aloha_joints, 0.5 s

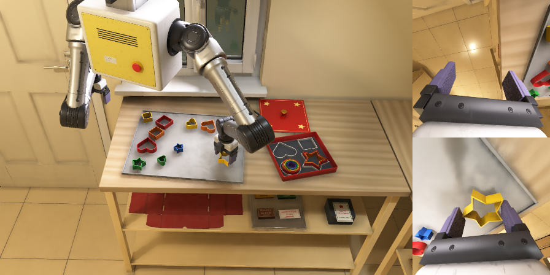R joints -48 50 -19 122 17 -59 64, 79 -344 58, 0 0 -100, -36 -93 0, 72. L joints -42 -9 25 138 10 -97 -23, 111 324 148, 0 0 -100, 0 -100 0, 94. Torso joints 653. Base. Camera -1067 -747 1319, 66 29 -69, 40 -92 0
[-0.729, -0.158, 0.437, 2.413, 0.178, -1.686, -0.410, 1.00, -0.836, 0.875, -0.325, 2.129, 0.290, -1.037, 1.114, 0.77, 0.653, 0.000, 0.000, 0.000]

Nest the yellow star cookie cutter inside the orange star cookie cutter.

[-0.729, -0.158, 0.437, 2.413, 0.177, -1.686, -0.410, 1.00, -0.916, 1.134, -0.181, 2.104, 0.531, -0.893, 1.104, 0.74, 0.652, 0.000, 0.000, 0.000]
